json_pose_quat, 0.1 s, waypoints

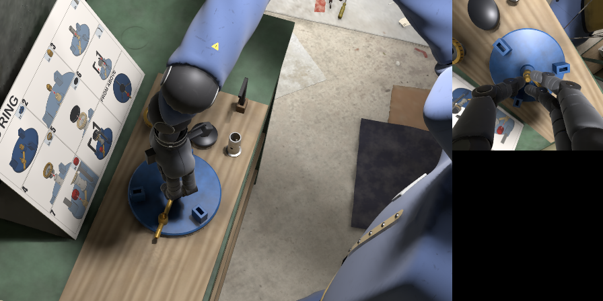R 537 144 80, -1 1 -100, -92 39 1, 3, tips 0 -16 176, 15 14 178, -15 5 176. Camera 103 640 1428, 26 -40 -88, -78 -63 6
{"arm": {"position": [0.537, 0.144, 0.080], "rotation": [0.001, 0.551, -0.834, -0.005], "gripper": 0.003, "thumb": [0.000, -0.016, 0.176], "index": [0.015, 0.014, 0.178], "middle": [-0.015, 0.005, 0.176]}}

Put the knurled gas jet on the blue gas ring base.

{"arm": {"position": [0.538, 0.144, 0.080], "rotation": [0.001, 0.441, -0.897, -0.003], "gripper": 0.000, "thumb": [0.000, -0.011, 0.174], "index": [0.015, 0.006, 0.175]}}
